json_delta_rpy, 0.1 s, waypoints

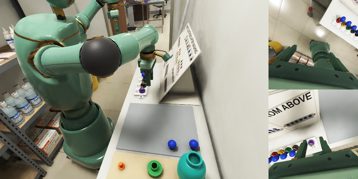R 501 -195 103, 1 0 -100, -41 -91 -1, 42. L 374 227 249, 0 0 -100, 0 -100 0, 110. Camera 410 -754 489, 2 79 -61, 99 -10 -11

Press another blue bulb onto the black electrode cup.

{"right": {"position": {"x": 8.5, "y": -78.2, "z": 1.5}, "rotation": {"roll": -0.3, "pitch": 0.3, "yaw": -5.8}, "grip": 0.43}, "left": {"position": {"x": -0.2, "y": 0.2, "z": 0.0}, "rotation": {"roll": 0.1, "pitch": 0.0, "yaw": 0.0}}}
